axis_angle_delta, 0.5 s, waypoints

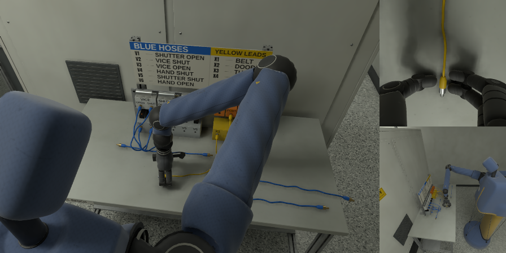R 630 -63 2, 0 0 -100, -98 -18 0, 22, tips 0 -23 158, 15 21 160, -15 21 160. Base. Camera -105 -270 1073, 70 10 -71, 14 -99 0

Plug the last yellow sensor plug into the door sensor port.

position: 0.0 0.0 -0.2; gripper: 0.8; thumb: 0.0 0.5 0.0; index: 0.0 -0.9 0.0; middle: 0.0 -0.6 0.0
